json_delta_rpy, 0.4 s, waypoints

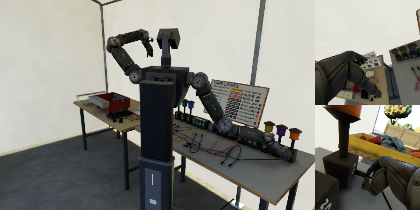R 218 -773 855, 33 -35 -88, -50 -85 14, 0, tips 14 30 90, 16 43 91, 6 37 54, -8 34 49, -17 33 44. L 479 305 1465, 0 0 -100, -100 0 0, 81, tips 13 10 103, 18 -89 104, 3 -90 105, -11 -90 102, -24 -88 86. Base. Camera -1211 -461 1570, 89 37 -28, 38 -92 0

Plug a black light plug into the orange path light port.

{"right": {"position": {"x": 6.5, "y": -4.5, "z": 0.0}, "thumb": {"thumb_x": 2.0, "thumb_y": 9.0, "thumb_z": -4.0}, "index": {"index_x": 2.0, "index_y": -8.0, "index_z": -5.0}, "middle": {"middle_x": 0.0, "middle_y": 1.0, "middle_z": -1.6}, "ring": {"ring_x": -0.1, "ring_y": 0.8, "ring_z": -0.8}, "little": {"little_x": -0.2, "little_y": 1.5, "little_z": -1.3}}, "left": {"position": {"x": 1.0, "y": -0.6, "z": -0.2}}, "base": {"forward": 0.4, "left": 0.1, "turn_left": 0.0}}
